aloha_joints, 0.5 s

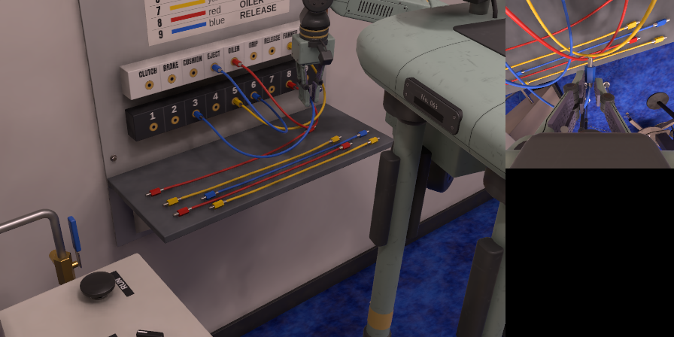R joints 54 107 -64 118 116 -103 74, 599 63 1007, 5 0 -100, -5 -100 0, 14. Torso joints 613. Base. Camera -605 657 1637, 80 -30 -53, -35 -94 -1
[0.944, 1.874, -1.111, 2.068, 2.022, -1.793, 1.295, 0.12, 0.613, 0.000, 0.000, 0.000]

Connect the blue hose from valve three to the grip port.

[0.686, 1.934, -1.174, 1.614, 1.938, -1.898, 0.895, 0.00, 0.614, 0.000, 0.000, 0.000]
